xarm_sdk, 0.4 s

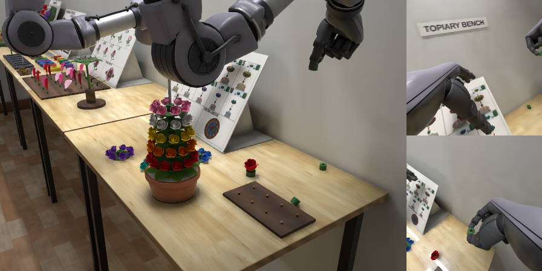R 494 -189 294, -19 31 -93, 95 29 -9, 3, tips 15 33 124, 21 58 125, 5 44 63, -12 42 56, -28 40 51. L 462 115 256, 45 -49 -75, -82 11 -56, 96, tips 15 12 123, 26 -105 124, 5 -106 125, -16 -106 122, -40 -102 103. Base. Camera -145 -741 468, 49 78 -39, 85 -53 0
right.set_servo_cartesian([493.7, -189.0, 294.4, -174.2, -20.7, 105.0])
right.set_gripper_position(28)
right.move_thumb(14.9, 32.9, 124.1)
right.move_index(21.4, 58.0, 125.4)
right.move_middle(5.0, 44.3, 62.9)
right.move_ring(-11.7, 42.3, 55.8)
right.move_little(-27.6, 39.6, 50.8)
left.set_servo_cartesian([461.7, 114.8, 256.3, -143.0, -20.7, -112.5])
left.set_gripper_position(850)
left.move_thumb(15.1, 12.0, 123.1)
left.move_index(25.9, -105.5, 124.4)
left.move_middle(5.0, -106.2, 125.3)
left.move_ring(-16.1, -106.3, 121.7)
left.move_little(-39.7, -102.1, 103.2)
base.move(0.0, 0.0, 0.0)

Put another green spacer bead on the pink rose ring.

right.set_servo_cartesian([484.9, -162.2, 353.6, -174.2, -20.9, 109.6])
right.set_gripper_position(0)
right.move_thumb(17.1, 41.1, 122.0)
right.move_index(20.4, 49.3, 122.3)
right.move_ring(-11.6, 42.4, 55.7)
right.move_little(-27.4, 39.7, 50.8)
left.set_servo_cartesian([462.0, 115.0, 256.6, -143.0, -20.7, -112.5])
left.move_thumb(15.0, 11.9, 123.1)
left.move_index(25.9, -105.4, 124.4)
